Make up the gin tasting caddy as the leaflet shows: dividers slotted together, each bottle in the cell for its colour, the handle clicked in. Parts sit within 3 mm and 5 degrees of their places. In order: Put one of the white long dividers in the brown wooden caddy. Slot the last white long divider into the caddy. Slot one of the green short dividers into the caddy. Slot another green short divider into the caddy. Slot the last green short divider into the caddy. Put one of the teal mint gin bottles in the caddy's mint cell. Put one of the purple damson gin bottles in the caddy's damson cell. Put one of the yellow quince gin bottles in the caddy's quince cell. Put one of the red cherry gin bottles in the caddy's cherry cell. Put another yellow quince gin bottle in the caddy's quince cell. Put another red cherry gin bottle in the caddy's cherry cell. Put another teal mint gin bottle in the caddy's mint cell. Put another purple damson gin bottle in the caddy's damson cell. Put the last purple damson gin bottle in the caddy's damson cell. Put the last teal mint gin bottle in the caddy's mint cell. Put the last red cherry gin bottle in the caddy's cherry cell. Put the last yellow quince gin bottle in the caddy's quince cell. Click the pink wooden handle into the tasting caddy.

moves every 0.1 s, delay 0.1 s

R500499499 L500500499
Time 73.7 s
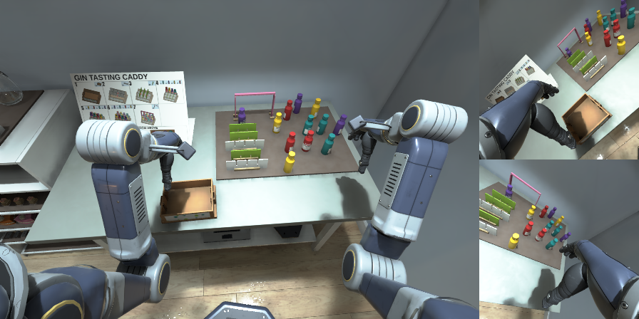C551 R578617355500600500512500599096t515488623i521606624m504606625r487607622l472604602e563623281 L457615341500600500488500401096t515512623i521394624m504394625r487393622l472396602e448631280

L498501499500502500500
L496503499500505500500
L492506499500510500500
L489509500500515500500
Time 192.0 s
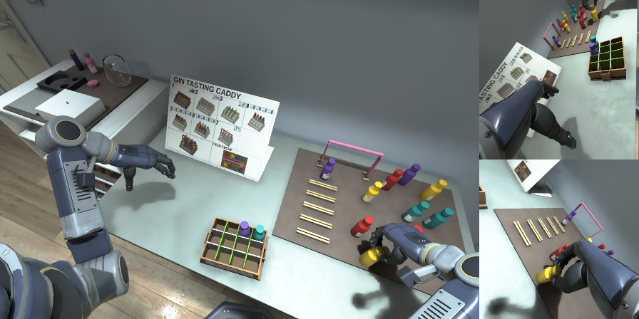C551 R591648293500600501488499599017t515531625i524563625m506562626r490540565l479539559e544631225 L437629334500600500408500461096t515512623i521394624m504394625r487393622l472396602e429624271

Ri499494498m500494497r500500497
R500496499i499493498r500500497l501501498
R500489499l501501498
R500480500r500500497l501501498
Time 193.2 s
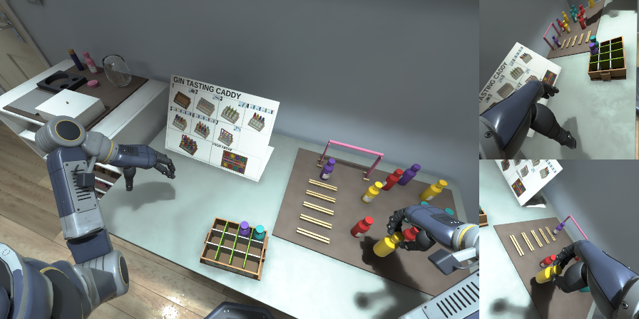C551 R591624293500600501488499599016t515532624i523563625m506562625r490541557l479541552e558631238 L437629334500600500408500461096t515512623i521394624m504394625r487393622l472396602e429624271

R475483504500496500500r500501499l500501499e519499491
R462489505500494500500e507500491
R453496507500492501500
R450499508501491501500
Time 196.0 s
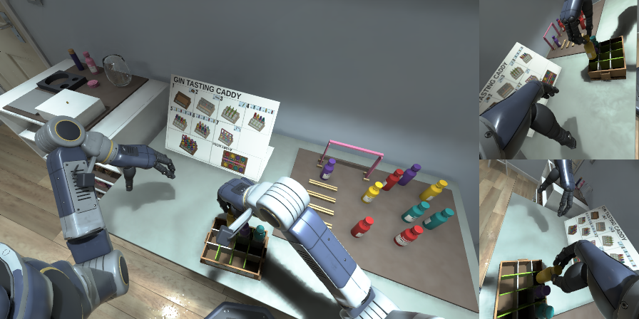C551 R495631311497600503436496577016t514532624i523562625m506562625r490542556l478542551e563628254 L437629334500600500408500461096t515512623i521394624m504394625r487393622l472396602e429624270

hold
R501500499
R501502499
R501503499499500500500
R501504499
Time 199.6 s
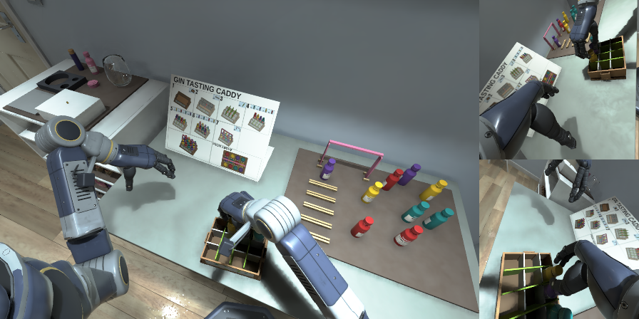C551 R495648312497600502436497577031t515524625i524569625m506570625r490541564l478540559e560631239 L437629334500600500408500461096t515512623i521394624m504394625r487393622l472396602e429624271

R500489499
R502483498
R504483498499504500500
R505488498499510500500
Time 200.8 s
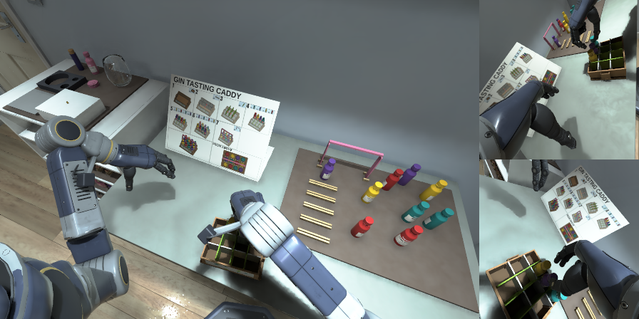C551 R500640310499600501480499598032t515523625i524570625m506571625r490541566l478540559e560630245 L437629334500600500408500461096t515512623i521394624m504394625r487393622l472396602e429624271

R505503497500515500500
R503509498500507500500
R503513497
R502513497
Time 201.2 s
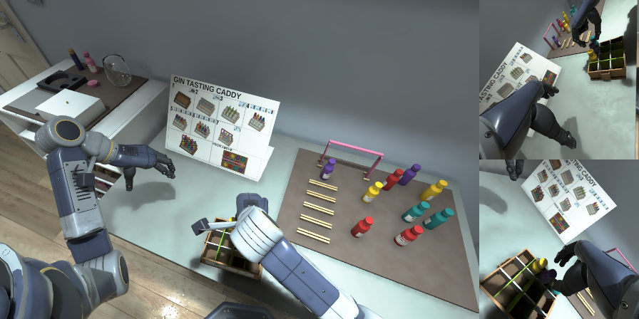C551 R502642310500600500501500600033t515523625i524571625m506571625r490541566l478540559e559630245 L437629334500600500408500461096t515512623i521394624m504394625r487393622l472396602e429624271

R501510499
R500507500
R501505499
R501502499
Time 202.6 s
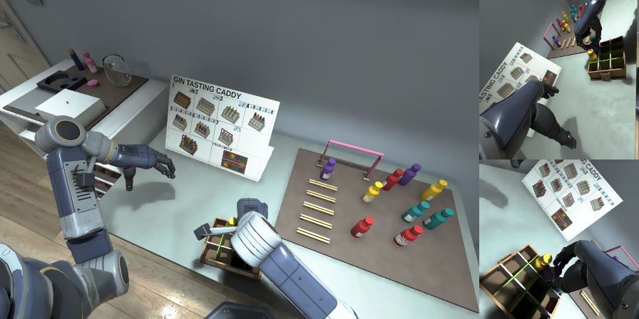C551 R503647309500600500501500600019t515530625i524563626m506563625r490541566l478540559e559631240 L437629334500600500408500461096t515512623i521394624m504394625r487393622l472396602e429624271

Rt500503499i500499499m500499499
Rt501508498i499498499m500497499r500500499l501500499
Rt501511498i499498499m500496499r500500497l501500497
Rt501508498
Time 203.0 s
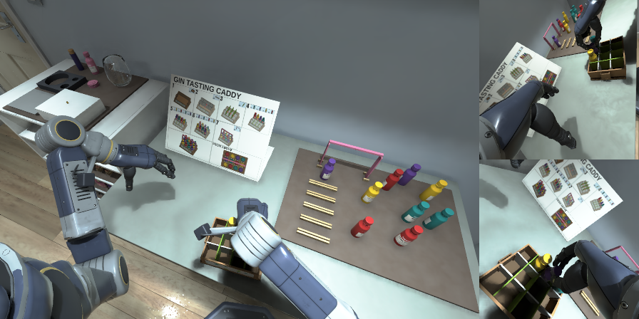C551 R503647309500600500501500600017t515530624i524562625m506563625r490541566l479540559e559631240 L437629334500600500408500461096t515512623i521394624m504394625r487393622l472396602e429624271

Rr500500497
Ri499496499r500500497l500500498
Rl500500498
hold
R501499499r500501498l500501498
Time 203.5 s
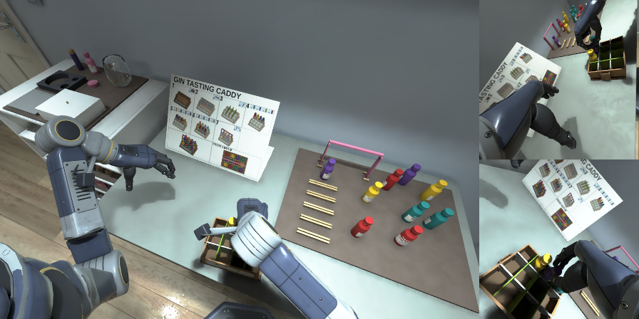C551 R503647309500600500501500600016t515531624i524562625m506563625r490540561l479540555e559631240 L437629334500600500408500461096t515512623i521394624m504394625r487393622l472396602e429624271

R501498499
R501497499r499501498l500501498
R502496499t500507498r499501498
R503497499
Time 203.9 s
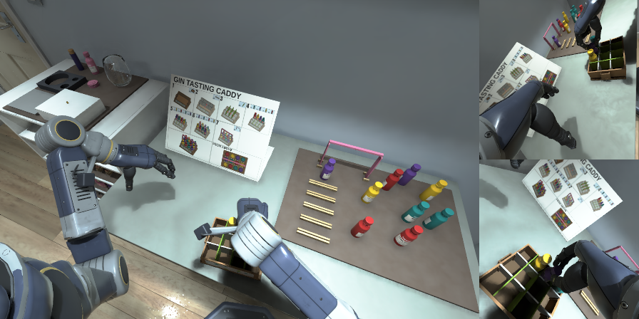C551 R503647309500600500501500600016t515531624i523562626m506563625r490541559l479541553e559631240 L437629334500600500408500461096t515512623i521394624m504394625r487393622l472396602e429624271

R504499499
R503501499
R502502499
R501502498t501508498m500495498
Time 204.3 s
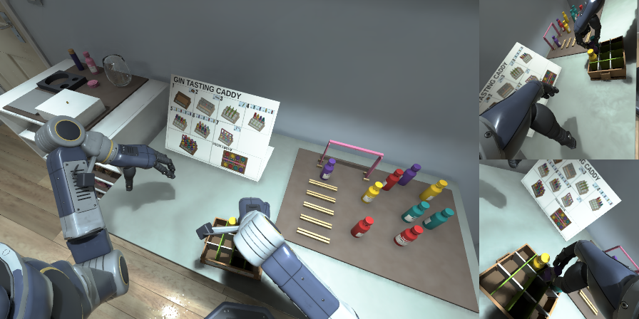C551 R504646309500600500501500600016t515531624i523562626m506563625r490542558l478541552e559631239 L437629334500600500408500461096t515512623i521394624m504394625r487393622l472396602e429624271

Rt501509498i500496499r500501499l500501499
R500500499
Rr500501498
Rt500509498l500500499
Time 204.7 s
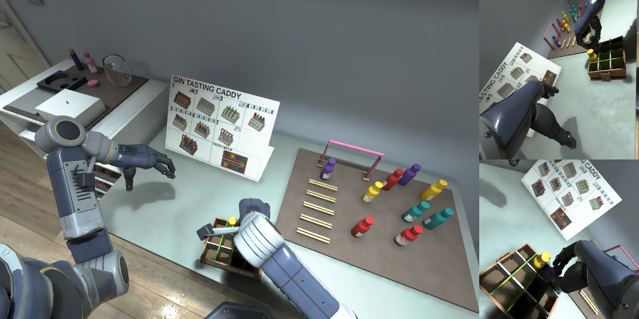C551 R504647309500600500501500600016t515531624i524562626m507562625r490543557l478542552e559631238 L437629334500600500408500461096t515512623i521394624m504394625r487393622l472396602e429624271

hold
hold
R501500499t500504499i499498499m500497499
Rt501500500i500501500m500499500
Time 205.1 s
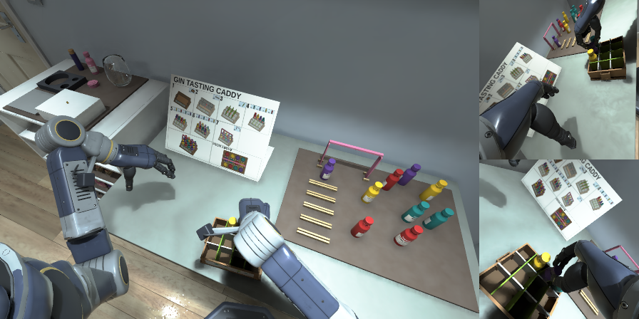C551 R504647309500600500501500600016t515531625i524562626m507562625r490543556l478542551e559631238 L437629334500600500408500461096t515512623i521394624m504394625r487393622l472396602e429624271

Rt500498500i500502500m500502500
Rt500497500i500503500m500503500
Rt500497500i500504500m500504500
Rt500495500i500506500m500506500r500499502l500500501
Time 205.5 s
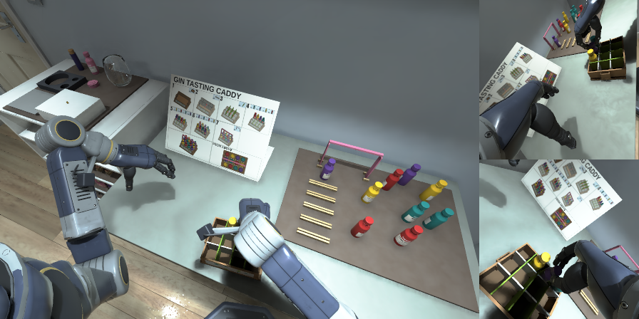C551 R504647309500600500501500600021t515528625i524564625m507565625r490543556l478542551e559631238 L437629334500600500408500461096t515512623i521394624m504394625r487393622l472396602e429624271

Rm500504500r500499504l500499503
Rr500497505l501498506
Rr500499506l501499504
hold
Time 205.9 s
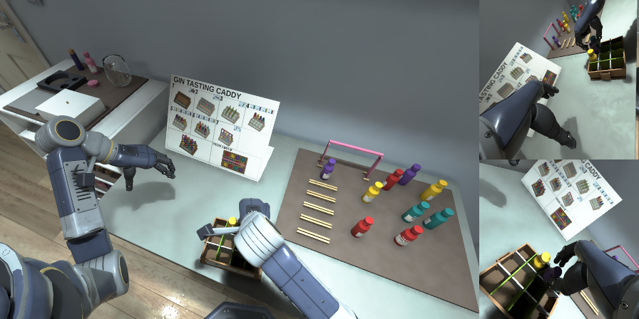C551 R504647309500600500501500600030t515524625i524569625m507569625r490541560l478540555e559631238 L437629334500600500408500461096t515512623i521394624m504394625r487393622l472396602e429624271

Rr500500504l500500502
Rr500500502
Rr500500502
Rr500500502l500500501
Rl500500501
R500498499
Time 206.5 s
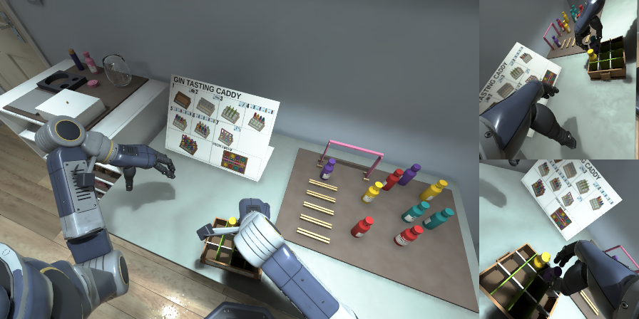C551 R504647309500600500501500600030t515524625i524569625m507569625r490540566l478540558e559631238 L437629334500600500408500461096t515512623i521394624m504394625r487393622l472396602e429624271

R500494499
R500487499l501499501
R501480498
R508478499
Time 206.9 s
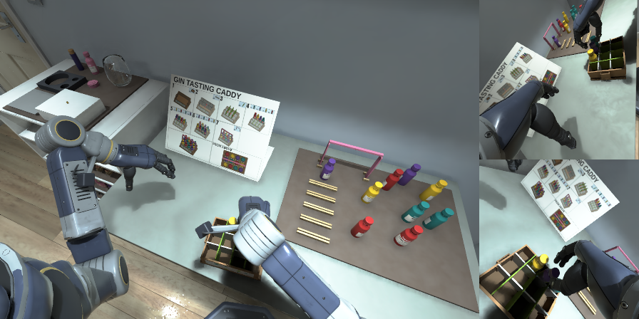C551 R504643309500600500501500600030t515524625i524569625m507569625r490540566l478539559e559631241 L437629334500600500408500461096t515512623i521394624m504394625r487393622l472396602e429624271

R521481500
R534487501500499500500i500501500m500501500
R543493500500498500500
R547497500500498500500t500499500
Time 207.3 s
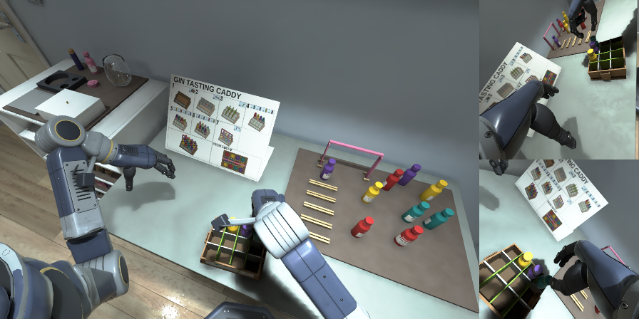C551 R514636310500600500500500600031t515524625i524570625m507570625r490540566l479539559e559631240 L437629334500600500408500461096t515512623i521394624m504394625r487393622l472396602e429624270

R548499501500498500500
R549499502501498500500i500501500m500501500
R549499501501498499500t500499500
R548499500500498499500t500499500
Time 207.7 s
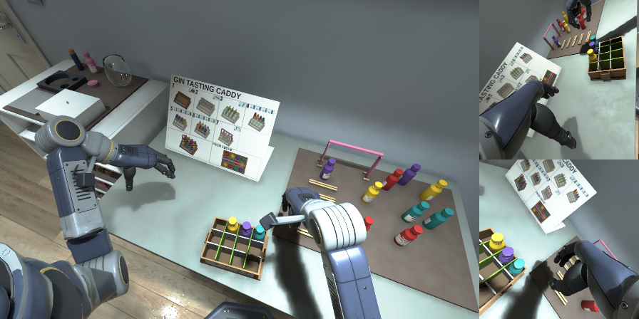C551 R535636311499600500497500600033t515523625i524571625m507571625r490540566l479539559e553631225 L437629334500600500408500461096t515512623i521394624m504394625r487393622l472396602e429624271

R547499500500498500500
R547499500500498500500t500499500i500501500m499501500
R548500502500498499500
R549500503500498499500t500499500m500501500
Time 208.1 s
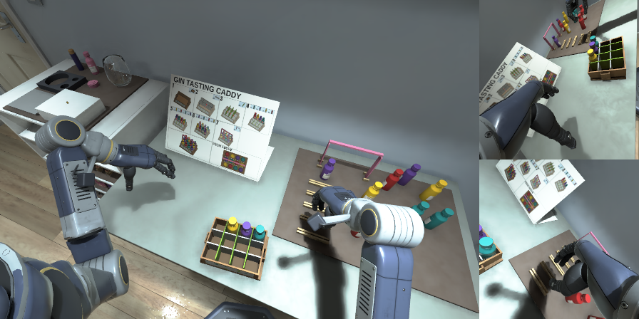C551 R556636311499600500493500600034t515522625i524572626m506571625r490540566l479539559e550631225 L437629334500600500408500461096t515512623i521394624m504394625r487393622l472396602e429624271

R549500502500498500500t500499500m500501500
R549499502500498500500t500498500i500501500m500501500
R548498503500498500500
R544501502500498500500m500501500
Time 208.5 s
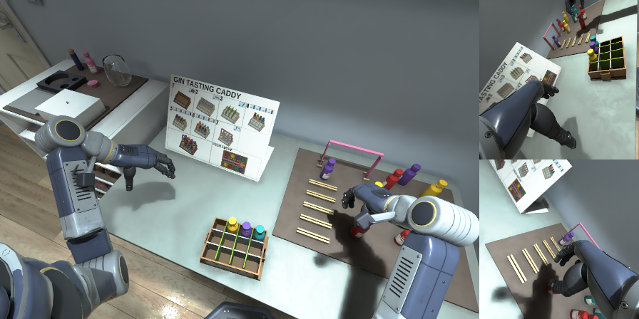C551 R577636313500600500490500600037t515521625i524573626m506573625r490540566l479539559e555632232 L437629334500600500408500461096t515512623i521394624m504394625r487393622l472396602e429624271

R537507501500498500500
R526513500
R512518499
R503519498
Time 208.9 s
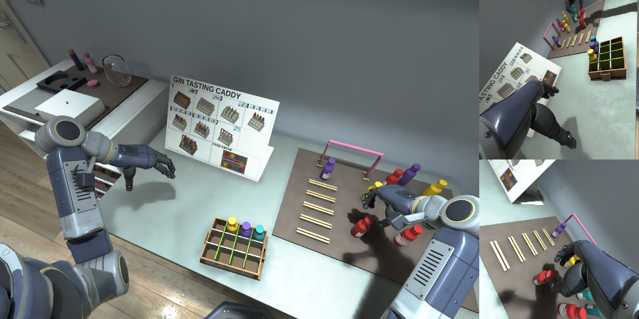C551 R591640313499600500488500599038t515520625i524573626m506573625r490540566l479539559e561631237 L437629334500600500408500461096t515512623i521394624m504394625r487393622l472396602e429624271

R500518498
R500514499
R500510499
R500506499
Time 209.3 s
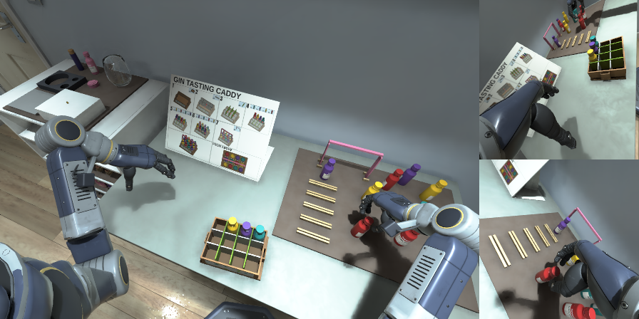C551 R592647313499600500488500599038t515520625i524573626m506573625r490540566l479539559e558631235 L437629334500600500408500461096t515512623i521394624m504394625r487393622l472396602e429624271

hold
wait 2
Rt500506500i500494500m500495500
hold
Rt500506500i500494500m500495500
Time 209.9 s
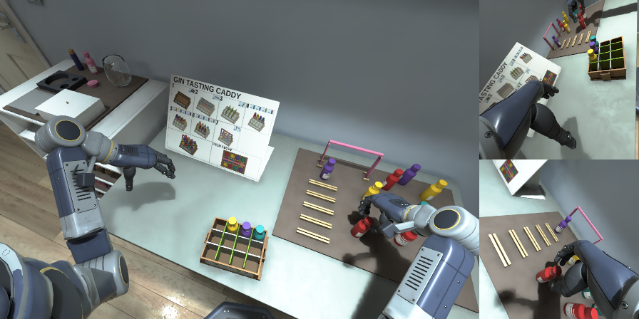C551 R591648313499600500488500599036t515521625i524572626m506573625r490540566l479539559e557631234 L437629334500600500408500461096t515512623i521394624m504394625r487393622l472396602e429624271

Rt500505500i500494500m500495500
Rt500505500i500494500m500495500
Rt500505500i500494500m500495500
Rt500505500i500494500m500495500
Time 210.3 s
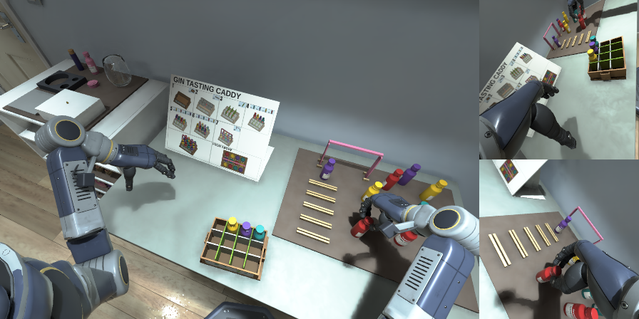C551 R591648313499600500488500599021t515529625i524564626m506566626r490540566l479539559e557631234 L437629334500600500408500461096t515512623i521394624m504394625r487393622l472396602e429624271

Rt500501500i499499500m500495500
Rt500502499i499497499m500499499
Rt501507498i499496499m500498499r500500499
Rt501512497i499494498m500497498r500500497l500500497
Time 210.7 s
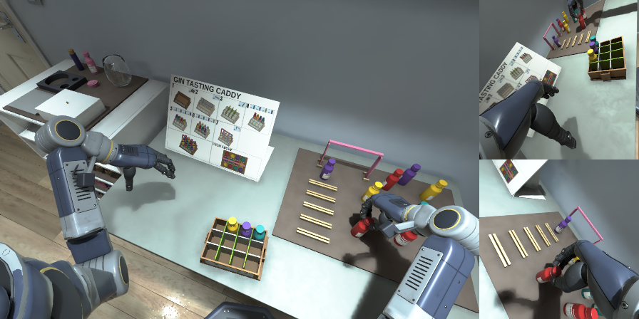C551 R591648313499600500488500599018t515529625i524561626m506562626r490540566l479539559e557631234 L437629334500600500408500461096t515512623i521394624m504394625r487393622l472396602e429624271

Rl501500497
Rm500496498r500500497
R500496499i499494498r500500497l501501498
R500490499l500500498
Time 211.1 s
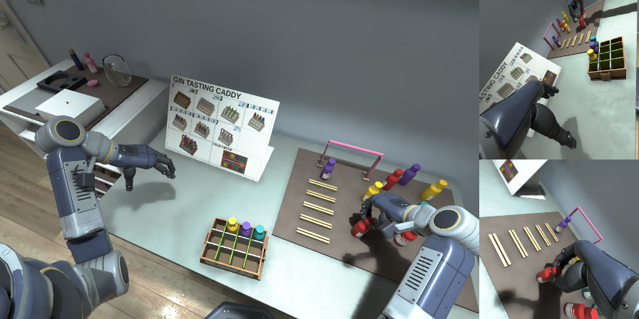C551 R591648313499600500488500599016t515531625i524561626m506562625r490540563l479539557e557631234 L437629334500600500408500461096t515512623i521394624m504394625r487393622l472396602e429624271

R500480499t501511497r500500497l500500498
R501471499m500495498r500500497l500500498e518498508
R501465500l500501498
R500464499r500501497l500501498
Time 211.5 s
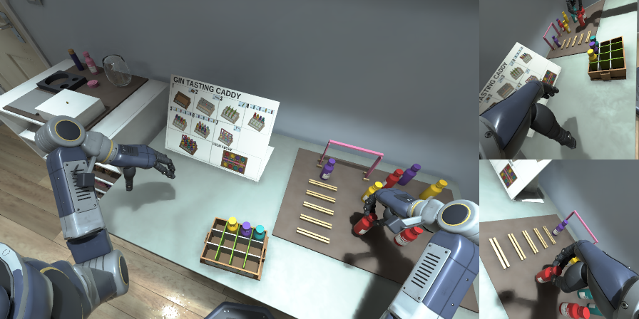C551 R591640313500600500488500599016t515531625i524561626m506562625r490540560l479539554e561631236 L437629334500600500408500461096t515512623i521394624m504394625r487393622l472396602e429624271

R499465499
R499465499
R493467498500499500500r500501498l500501499
R481473498500497500500
